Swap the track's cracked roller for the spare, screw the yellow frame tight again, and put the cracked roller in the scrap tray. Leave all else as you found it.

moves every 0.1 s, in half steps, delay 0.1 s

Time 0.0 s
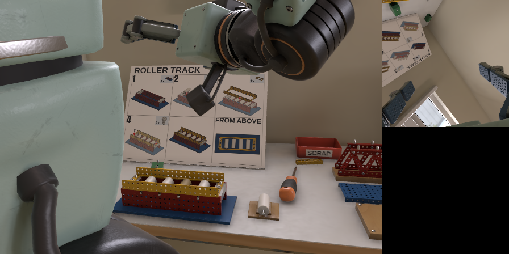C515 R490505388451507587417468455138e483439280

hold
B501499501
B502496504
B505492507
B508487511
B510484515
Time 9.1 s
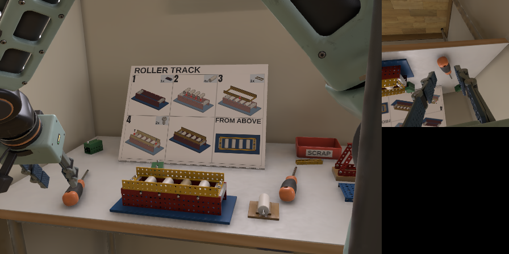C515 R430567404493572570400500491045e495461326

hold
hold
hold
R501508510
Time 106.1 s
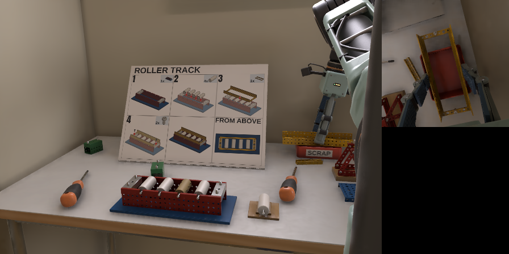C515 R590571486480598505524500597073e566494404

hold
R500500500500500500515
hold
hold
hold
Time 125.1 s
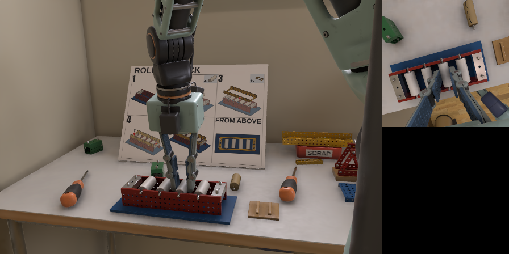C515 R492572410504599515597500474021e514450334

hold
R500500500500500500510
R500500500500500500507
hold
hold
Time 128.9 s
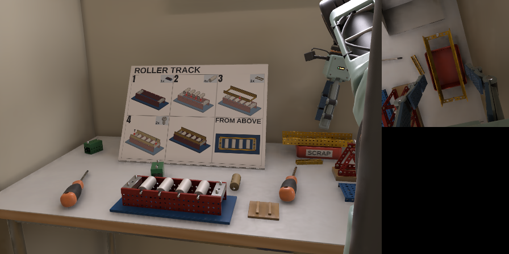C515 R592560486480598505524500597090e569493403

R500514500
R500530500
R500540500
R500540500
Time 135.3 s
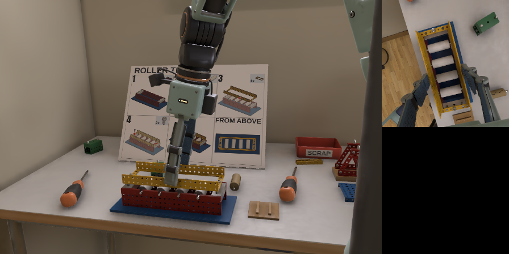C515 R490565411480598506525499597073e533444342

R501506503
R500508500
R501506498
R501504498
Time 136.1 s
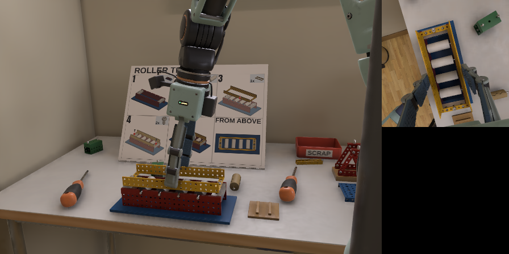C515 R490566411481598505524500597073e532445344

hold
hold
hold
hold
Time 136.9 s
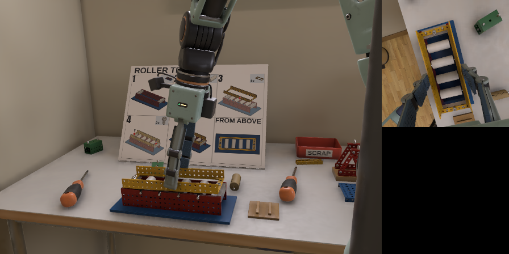C515 R490567411480598505525500597073e532445344

R500502500
hold
hold
hold
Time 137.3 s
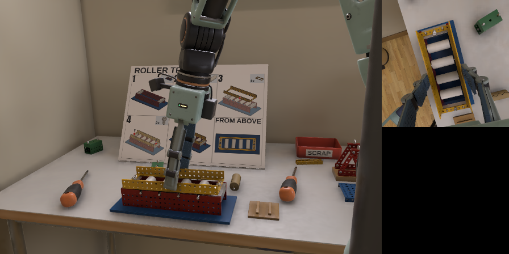C515 R490567411480598505526500597073e532445344

R500498500
R500492500
R500488500
R500488500
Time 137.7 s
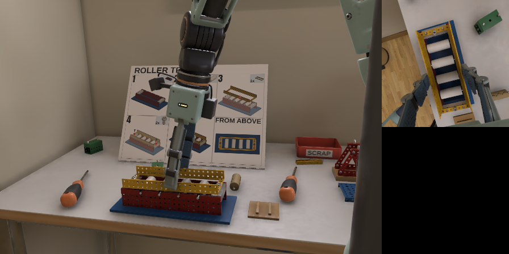C515 R490566411480598505526500597073e533445343

hold
R500498500
hold
hold
hold
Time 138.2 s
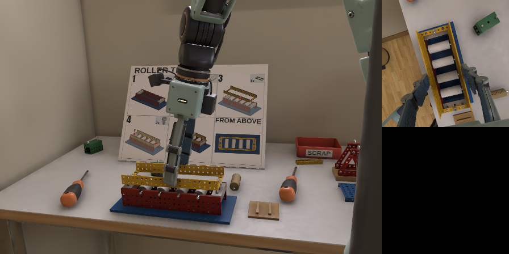C515 R490565411480598505526500597073e533445343

R500500500499500502500
R500502500
R500508500
R500510500
hold
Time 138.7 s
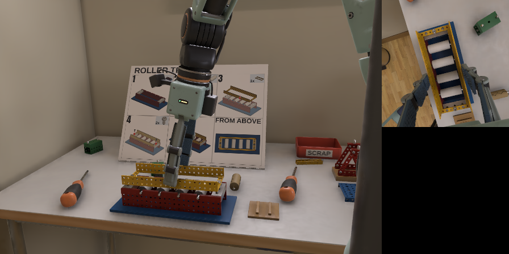C515 R490566411479598505526500597073e533445343

hold
hold
R500502500502498501500
R500504500
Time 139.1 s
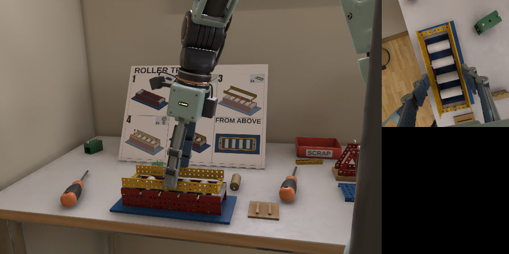C515 R490567411479598505525500597073e533445344

R500508500
R500510500
R500510500
R500510500
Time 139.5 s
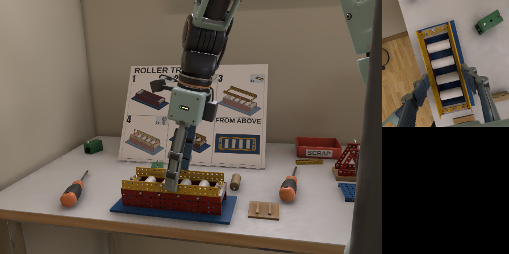C515 R490568411478597506525500597073e532445344

R500500500500500500500
hold
hold
hold
hold
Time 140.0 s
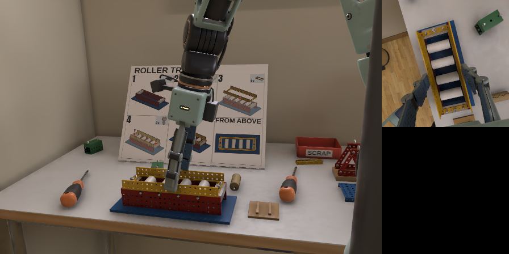C515 R490568411478597506525500597073e533445344

hold
R500500500498500499515
hold
hold
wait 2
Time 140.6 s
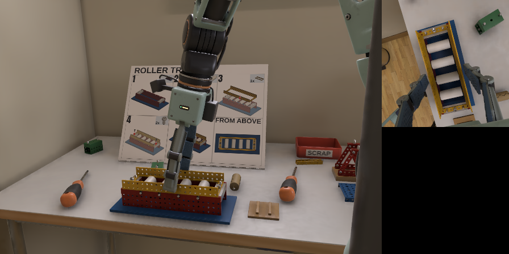C515 R490568411479598505525500597088e532445344

R500490500
R500474500
R498452499500498500500
R496436500503494499460
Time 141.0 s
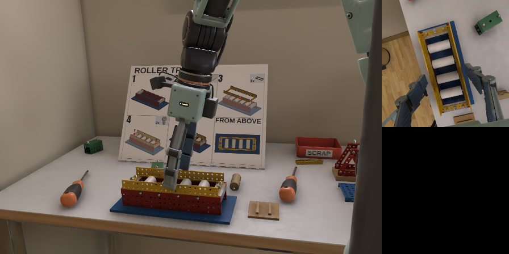C515 R490566411479598505525500597088e533445343

R473436492516474495460
R442446484531448490460
R421468477541432484467
R413488475546424479500
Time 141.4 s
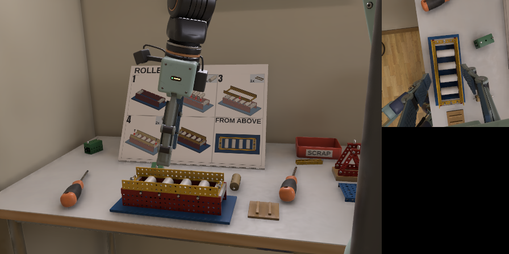C515 R481551408481597516497483599058e539442334

R413498472547422473500
R411500471545422468500
R410498473544424462500
R409498475544424458500
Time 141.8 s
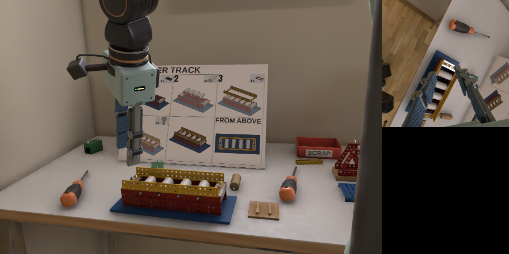C515 R464550403486592536445462574045e534442332

R410500473544428453500
R413502475543432451500e420526479
R414516487540436449500
R421534502534446450500
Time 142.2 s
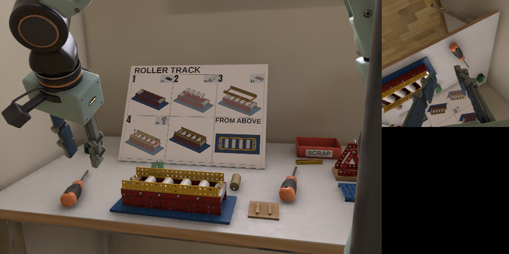C515 R444550397491581558405475519045e519447329

R446554523523466467500
R473566540509484487500
R495556543503496499500
R500540532
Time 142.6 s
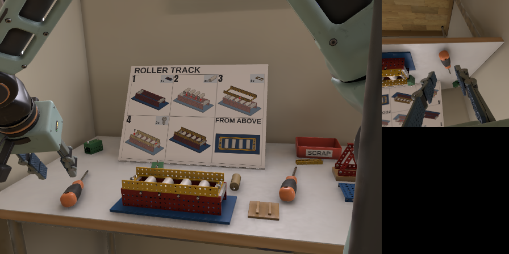C515 R431563402493571570401501489045e499458330

R501520514
R502506505
R504500502500500500500
R502500501
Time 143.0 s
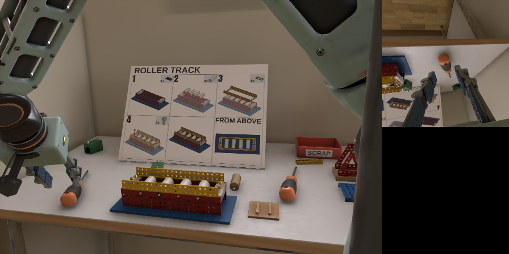C515 R431567405493571570401500489045e498460330

hold
R498508508
R498518517
R496534532500502500500
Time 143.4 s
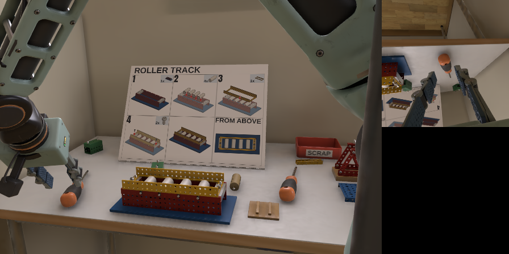C515 R431569407493571570401500490045e496461331

R493546542
R494548545500502500500
R496538537
R497528526
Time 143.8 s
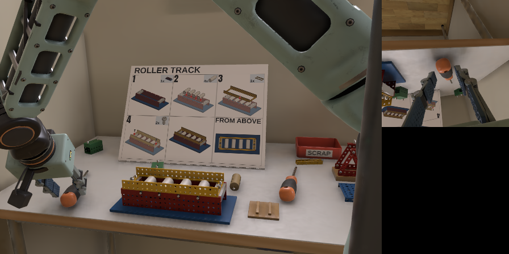C515 R430577415494571570400501491045e491466335

R498520520
R499510511
hold
hold
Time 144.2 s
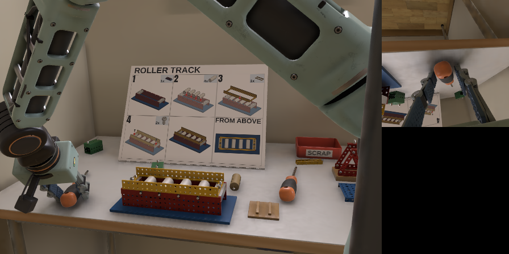C515 R429581419494571570400500491045e488470337

R500498500500500500483
R500500500
hold
hold
R500500500
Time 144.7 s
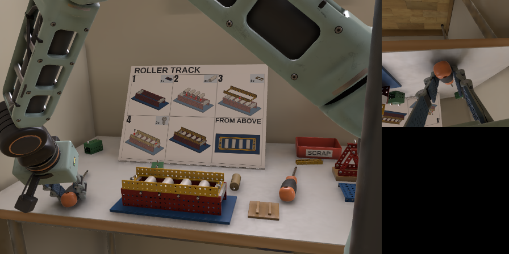C515 R429581419494571570400500491033e488470337

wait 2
R491474488484512500500
R481444476466524500500
R474418472447534501500
R471404475435542505500
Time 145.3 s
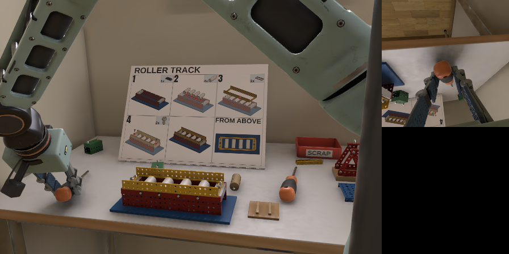C515 R427573415502582558400500503033e493468347

R477400483422548514500
R492404498416554524500
R517414514414556535500
R546428525416556545500
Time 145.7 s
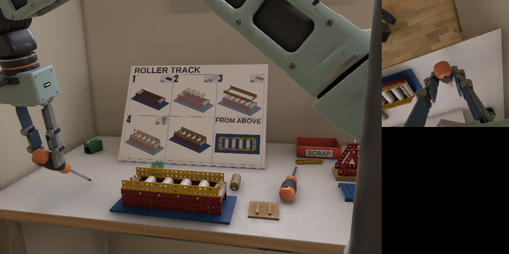C515 R423554413504600509407500536033e496474363

R571446525426556551500
R587466516437552552500
R587480504451544548500e638450519
R573494499464534537500
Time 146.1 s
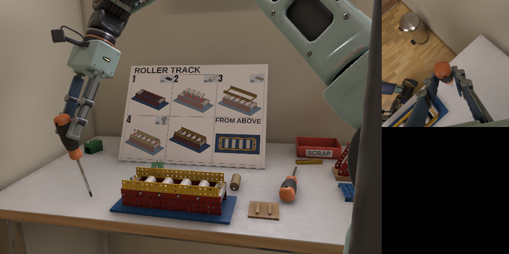C515 R437543417462584462429499571033e523468381

R546502496479520521500
R520502497491508509500
hold
R500500500
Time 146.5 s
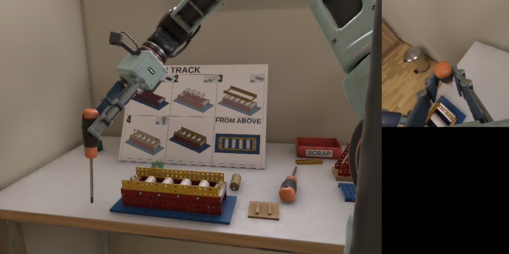C515 R448542417439567457443500582033e539463381

hold
R502504501
R500508500
R500510500
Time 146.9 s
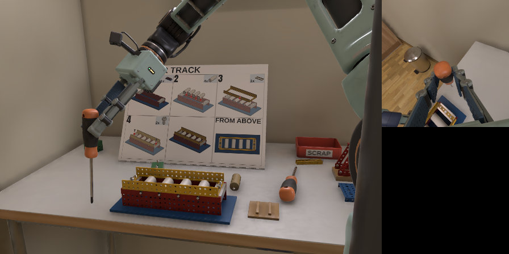C515 R448542417440567457442501582033e538464381

R501510498
R501512498
R500512500
R500500500
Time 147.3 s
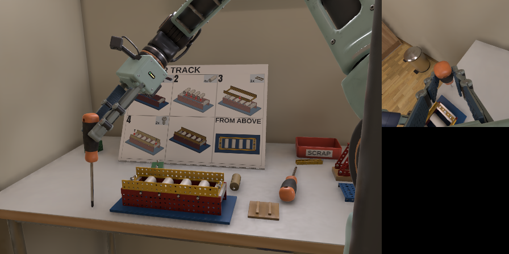C515 R448544417439567457443501582033e539464382

hold
R500500500
hold
hold
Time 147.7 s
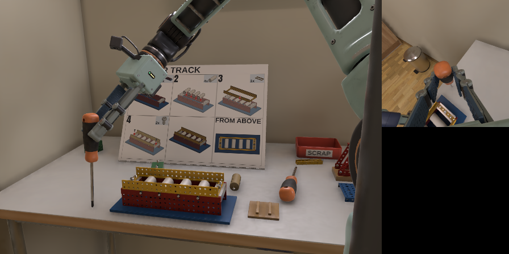C515 R448544417440567457443501582033e539464382

hold
hold
R500504500
R500504500505500496500
R498504499511500483500
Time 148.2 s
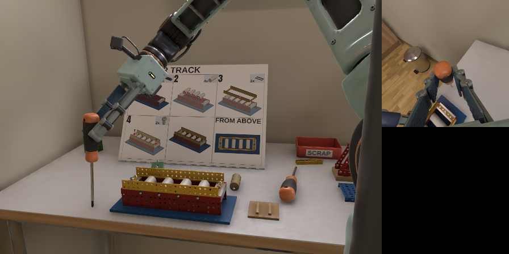C515 R448544417440568457442501582033e538464381

R496504498519500474500
R495506497522500469500
R496506498524500470500
R496508500524500470500
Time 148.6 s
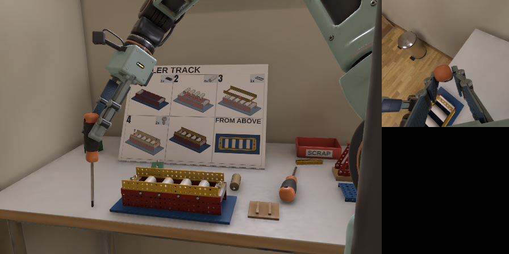C515 R448544416454582467442501582033e533461376

R496508498524500470500
R496508498523500467500
R496508498522500469500
R496508500524500470500
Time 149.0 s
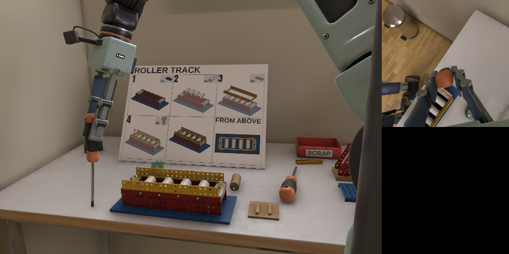C515 R447544416475595481442501582032e525458369

R496508498520500472500
R496508498511500483500
hold
R502508501501500498500
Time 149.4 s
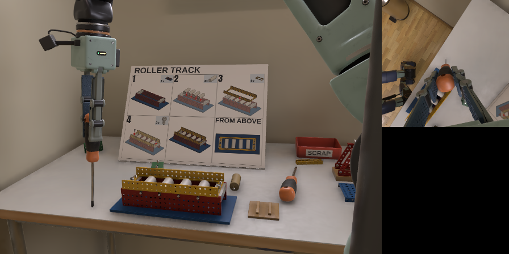C515 R447544415490599492442501582031e518459364

hold
hold
R499506502500500500490
hold
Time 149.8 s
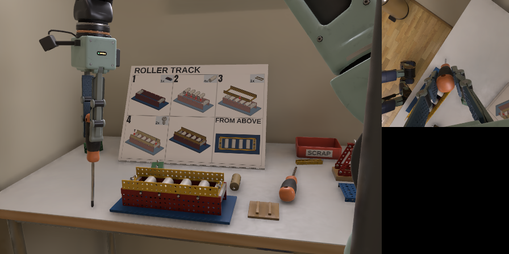C515 R447544415491599493442501582031e518459364

hold
R498506499
R498504499
R498498499
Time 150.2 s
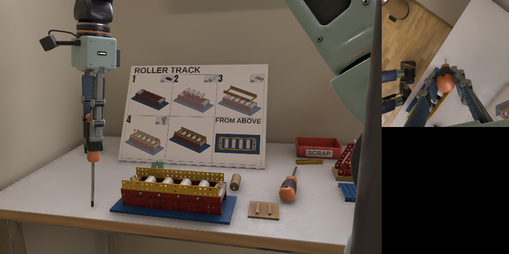C515 R447544416491599492442501582031e518459364

R500488500
R500466500
R500450500
R498444499
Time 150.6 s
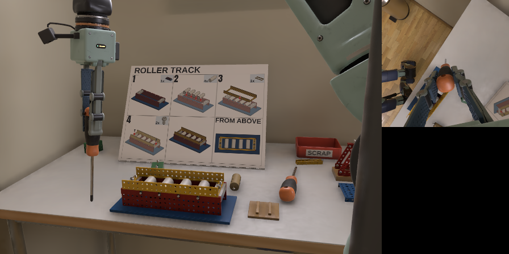C515 R447539416490599493442500582031e519458364

R498452499
R500474500
hold
hold
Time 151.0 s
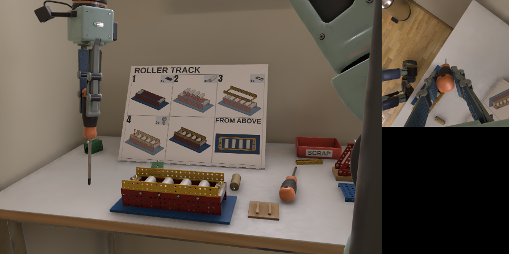C515 R447531415490599493442501582031e519457363

R500500500
hold
Re509502512
Re519504524
Re521506528
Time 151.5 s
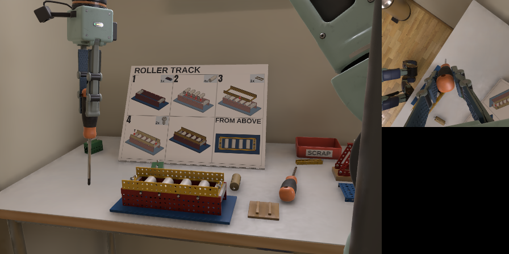C515 R446531415491599493442501582031e520458364

Re521508528
Re521510528
Re520512529
Re519514531
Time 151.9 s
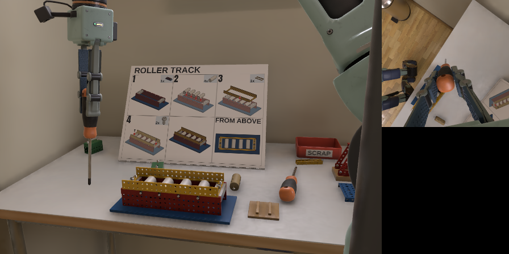C515 R447531415491599493442501582031e524459370

Re519516531
Re518518533
Re517520532
Re516522534
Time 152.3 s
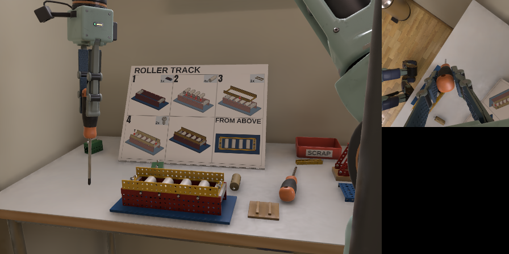C515 R447531415491599493442500582031e529463377

Re516526534
R500494500e511520526
R499482497500496500500e501508510
R498464495503490499500e494496494
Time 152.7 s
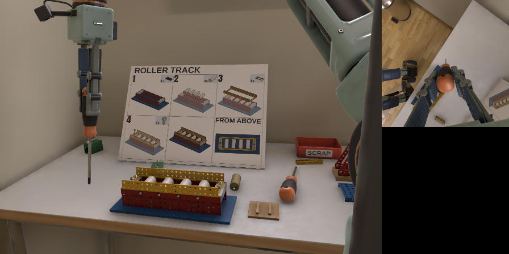C515 R447530416491599493442500582031e532467383

R496442491505482498500e485492485
R511432488509476496500e496482477
R540436481512470495500e526466469
R567454478512468495500e559454464
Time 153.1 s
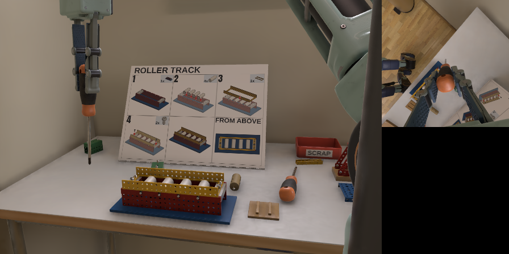C515 R448518413493600497430497572031e530465380

R586476477510470494500e580452459
R594494479507472495500e585456453
R597500478507472495500e583458445
R597498478508472493500e576462437
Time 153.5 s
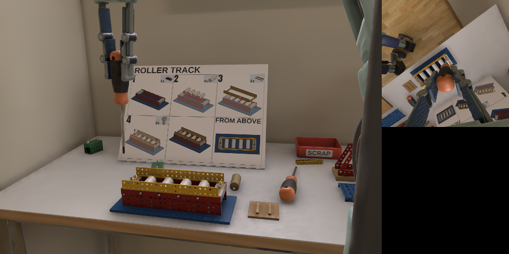C515 R467513408496600505416494553031e547455371

R595498477507474492500e567466432
R595502477508474490500e571478441
R592500478508474490500e576494462
R591502480505474491500e583508477
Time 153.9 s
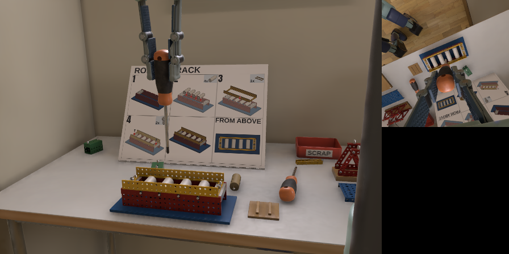C515 R488514403500599512406496534031e564447356

R592508482502474492500
R586522493497476494500
R560544515485484498500
R533560527478492502500
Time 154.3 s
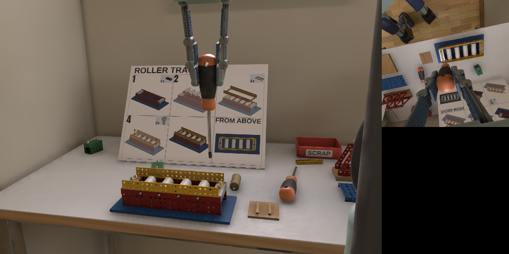C515 R507517400502599512401500516031e583451354

R513550526480498503500
R505530516489500503500
R502514508
hold
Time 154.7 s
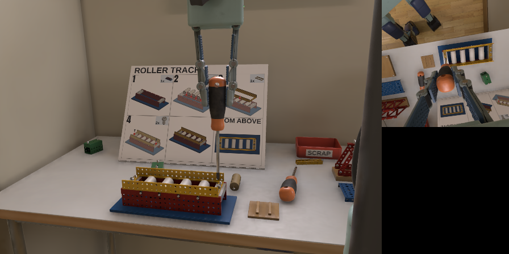C515 R510527405500600500401500514031e587457363

hold
hold
R499500502
R499504502
R501508503
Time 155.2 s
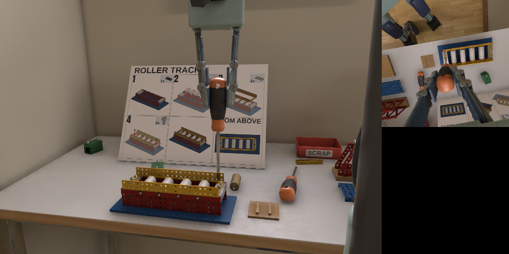C515 R510527405500600500401500514031e587457362

R501510503
R500510500
R501512498
R500512500
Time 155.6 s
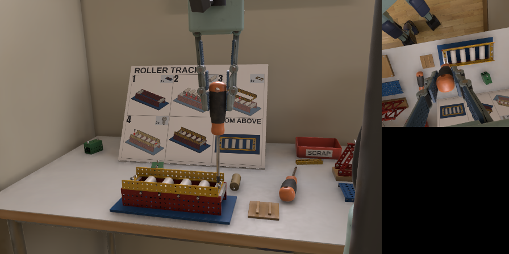C515 R510529406500600500401500514031e587457363

R500510500
R500500500
hold
hold
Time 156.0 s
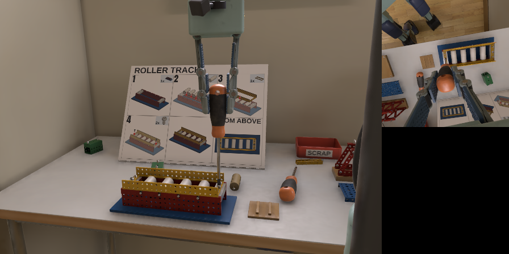C515 R511530405500600500401500514031e587457363

hold
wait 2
R499504502
R499510502500508500500
R499510502500548500500
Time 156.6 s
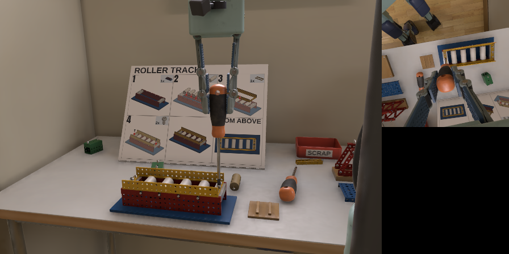C515 R511530405500600500401500515031e587457363

R500510500500592500500
R500510500500612500500
R498510499501614498500
R499510502499614497500
